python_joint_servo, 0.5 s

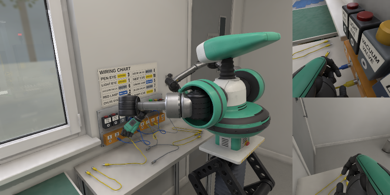R joints 125 24 -124 106 -83 109 25, 448 -198 282, 44 -30 -85, -57 -82 0, 10, tips 17 29 106, 17 65 108, 6 43 74, -10 40 66, -21 39 59. L joints 91 38 -109 95 -127 87 -8, 560 217 120, 48 -11 -87, 9 -98 18, 12, tips 17 -28 106, 17 -66 108, 6 -43 74, -10 -40 66, -21 -39 59. Torso joints 314. Base. Camera -371 810 666, 74 -61 -27, -65 -76 -5
right.servo_j([2.179, 0.414, -2.165, 1.849, -1.450, 1.904, 0.428])
right.gripper.move(0.010)
right.move_thumb(0.017, 0.029, 0.106)
right.move_index(0.017, 0.065, 0.108)
right.move_middle(0.006, 0.043, 0.074)
right.move_ring(-0.010, 0.040, 0.066)
right.move_little(-0.021, 0.039, 0.059)
left.servo_j([1.590, 0.660, -1.907, 1.654, -2.213, 1.527, -0.142])
left.gripper.move(0.012)
left.move_thumb(0.017, -0.028, 0.106)
left.move_index(0.017, -0.066, 0.108)
left.move_middle(0.006, -0.043, 0.074)
left.move_ring(-0.010, -0.040, 0.066)
left.move_little(-0.021, -0.039, 0.059)
torso.move(0.314)
base.move(0.000, 0.000, 0.000)

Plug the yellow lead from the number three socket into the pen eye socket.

right.gripper.move(0.011)
right.move_thumb(0.017, 0.029, 0.107)
right.move_index(0.017, 0.066, 0.108)
right.move_middle(0.006, 0.044, 0.074)
right.move_little(-0.021, 0.040, 0.059)
left.servo_j([1.628, 0.837, -1.929, 1.852, -2.277, 1.560, -0.077])
